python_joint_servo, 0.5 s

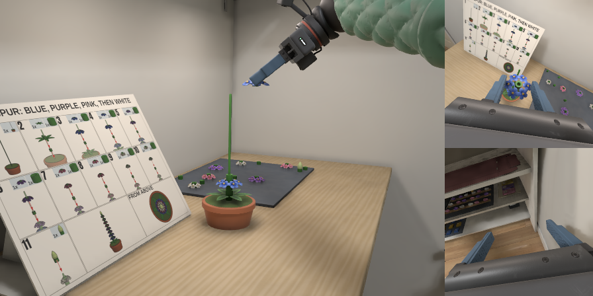R joints -35 -1 1 142 1 -50 -1, 454 -242 565, 84 0 -54, 0 -100 0, 110. L joints 103 59 -86 112 53 -87 -107, 839 378 1066, 71 29 -64, 38 -92 0, 51. Torso joints 479. Base. Camera 492 1173 1082, 46 -87 -18, -88 -47 1
right.servo_j([-0.613, -0.016, 0.010, 2.487, 0.014, -0.871, -0.024])
right.gripper.move(0.110)
left.servo_j([1.794, 1.033, -1.503, 1.952, 0.930, -1.519, -1.869])
left.gripper.move(0.051)
torso.move(0.479)
base.move(0.000, 0.000, 0.000)

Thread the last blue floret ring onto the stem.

left.servo_j([1.774, 1.006, -1.501, 1.853, 0.918, -1.466, -1.921])
left.gripper.move(0.047)
